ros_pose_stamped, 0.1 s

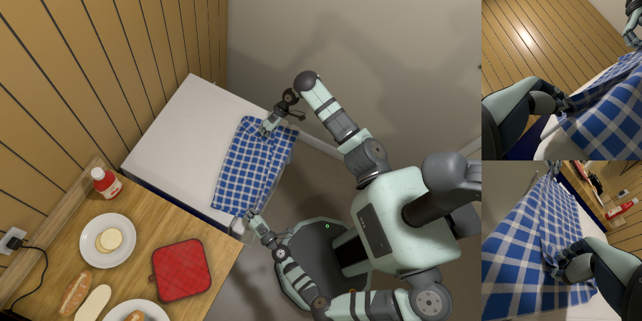R 229 -546 22, 1 2 -100, 91 40 2, 13, tips 12 26 104, 17 52 105, 3 52 105, -11 52 102. L 409 -236 28, 18 -76 -62, -39 52 -76, 0, tips 12 -40 104, 21 -44 106, 4 -37 104, -11 -38 102. Camera 609 90 1417, -15 -36 -92, -96 28 5
right_pose: {position: {x: 0.2287, y: -0.5455, z: 0.0220}, orientation: {x: -0.546, y: -0.838, z: -0.011, w: 0.002}}
right_gripper: {position: 0.0132}
right_thumb: {thumb_x: 0.0124, thumb_y: 0.0262, thumb_z: 0.1042}
right_index: {index_x: 0.0175, index_y: 0.0522, index_z: 0.1052}
right_middle: {middle_x: 0.0033, middle_y: 0.0518, middle_z: 0.1049}
right_ring: {ring_x: -0.0106, ring_y: 0.0521, ring_z: 0.1021}
left_pose: {position: {x: 0.4091, y: -0.2361, z: 0.0279}, orientation: {x: 0.222, y: -0.872, z: 0.436, w: 0.006}}
left_gripper: {position: 0.0000}
left_thumb: {thumb_x: 0.0124, thumb_y: -0.0401, thumb_z: 0.1042}
left_index: {index_x: 0.0210, index_y: -0.0437, index_z: 0.1060}
left_middle: {middle_x: 0.0039, middle_y: -0.0368, middle_z: 0.1036}
left_ring: {ring_x: -0.0107, ring_y: -0.0380, ring_z: 0.1025}

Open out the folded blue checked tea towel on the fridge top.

right_pose: {position: {x: 0.2177, y: -0.5630, z: 0.0219}, orientation: {x: -0.546, y: -0.838, z: -0.011, w: 0.004}}
right_gripper: {position: 0.0185}
right_thumb: {thumb_x: 0.0124, thumb_y: 0.0222, thumb_z: 0.1042}
right_index: {index_x: 0.0175, index_y: 0.0562, index_z: 0.1052}
right_middle: {middle_x: 0.0033, middle_y: 0.0568, middle_z: 0.1049}
right_ring: {ring_x: -0.0106, ring_y: 0.0571, ring_z: 0.1021}
left_pose: {position: {x: 0.4087, y: -0.2363, z: 0.0281}, orientation: {x: 0.222, y: -0.872, z: 0.436, w: 0.005}}
left_gripper: {position: 0.0005}
left_thumb: {thumb_x: 0.0149, thumb_y: -0.0575, thumb_z: 0.0964}
left_index: {index_x: 0.0157, index_y: -0.0282, index_z: 0.0994}
left_middle: {middle_x: 0.0040, middle_y: -0.0340, middle_z: 0.1020}
left_ring: {ring_x: -0.0107, ring_y: -0.0388, ring_z: 0.1024}
